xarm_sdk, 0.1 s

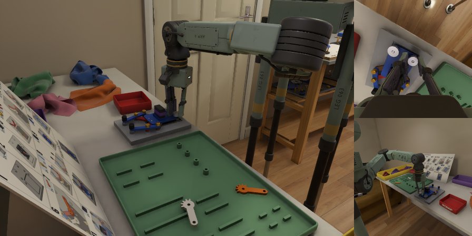R 500 -255 54, 0 0 -100, -17 99 -1, 22. Camera 1118 265 436, -68 -57 -45, -64 76 1
arm.set_servo_cartesian([499.8, -255.1, 54.3, -179.7, 0.2, -170.5])
arm.set_gripper_position(158)

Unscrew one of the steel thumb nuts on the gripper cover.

arm.set_servo_cartesian([497.9, -253.3, 55.3, -179.9, -0.2, -141.5])
arm.set_gripper_position(117)
